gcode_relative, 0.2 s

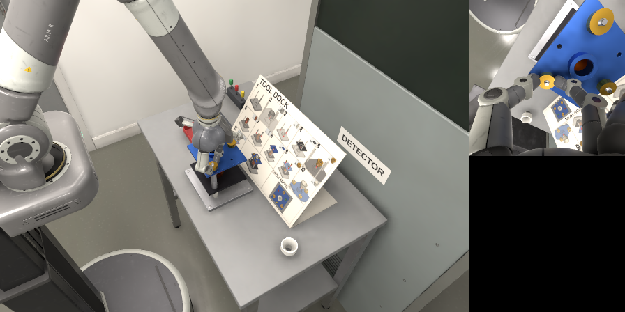R 468 -31 999, 0 0 -100, 81 59 0, 20, tips 0 -23 175, 30 126 155, 0 20 177, -30 126 156. Base. Camera 211 -651 1792, 31 58 -75, 88 -48 -1

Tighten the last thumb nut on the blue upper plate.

G91 G1 X0.0 Y0.0 Z0.0 A0.2 B0.0 C-24.1 S4.7
